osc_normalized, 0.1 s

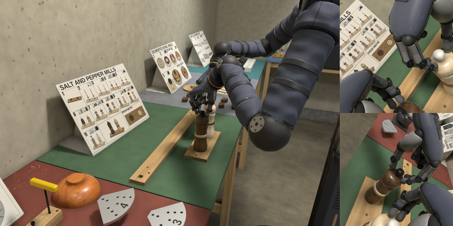R 404 -29 177, 1 -1 -100, 18 98 -1, 28, tips 15 25 125, 24 68 126, 6 68 125, -10 40 63, -21 38 58. L 398 91 177, 0 -1 -100, -93 37 0, 28, tips 15 -25 125, 24 -68 126, 6 -68 125, -10 -41 63, -21 -38 57. Base. Camera 119 1014 579, 38 -84 -39, -91 -41 2

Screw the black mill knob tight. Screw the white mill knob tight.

[0.006, -0.001, 0.002, -0.010, 0.009, 0.294, 0.42, 0.000, 0.000, 0.000, 0.000, 0.000, 0.000, 0.000, 0.000, 0.000, 0.000, 0.000, 0.000, 0.000, 0.000, 0.000, -0.002, -0.004, 0.001, 0.001, -0.010, 0.310, 0.41, 0.000, 0.000, 0.000, 0.000, 0.000, 0.000, 0.000, 0.000, 0.000, 0.000, 0.000, 0.000, 0.000, 0.000, 0.000, 0.000, 0.000, 0.000]
